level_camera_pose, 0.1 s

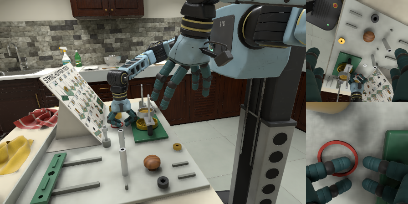R -150 369 712, 0 100 0, 98 0 22, 15, tips 18 -16 109, 19 15 109, -19 15 109, -19 -16 109. L 63 127 404, -15 97 22, -83 0 -56, 112, tips 18 66 131, 19 -66 131, -19 -66 131, -19 66 131. Base. Camera 377, -1 34 94, 100 4 0
R463592428500600500598500522015t500500500i500500500m500500500r500500500 L516532351485597522417500444112t500500500i500500500m500500500r500500500 B500500500

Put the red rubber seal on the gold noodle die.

R462593428500600500598500522015 Li500501500m500501500r500499500
